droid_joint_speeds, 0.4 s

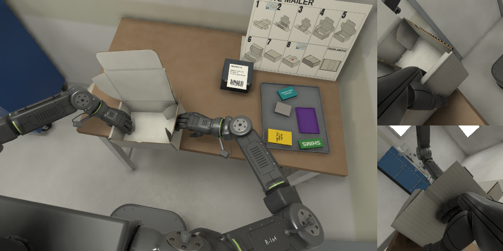R joints 26 55 -47 95 130 -53 -88, 435 -151 913, 6 55 -83, 8 83 55, 44, tips 13 5 104, 17 61 104, 3 61 103, -11 69 101, -24 76 91. L joints 39 39 -63 90 86 -60 -64, 439 97 815, 2 -2 -100, 11 99 -2, 6, tips 14 -41 104, 17 -59 104, 4 -59 104, -10 -58 102, -23 -61 92. Torso joints 782. Base. Camera 124 -215 1652, 41 6 -91, 17 -98 1

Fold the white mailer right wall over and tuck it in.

[-0.04, 0.08, 0.10, 0.02, 0.11, -0.05, -0.05, 0.31, 0.000, 0.012, 0.000, 0.000, 0.010, 0.001, -0.001, 0.002, 0.002, 0.000, -0.008, 0.001, 0.000, -0.007, 0.000, -0.03, 0.05, 0.07, 0.01, 0.12, 0.01, -0.11, 1.00, 0.000, 0.000, 0.000, 0.000, 0.000, 0.000, 0.000, 0.000, 0.000, 0.000, -0.003, 0.000, 0.000, 0.000, 0.000, -0.001, 0.000, 0.000, 0.003]
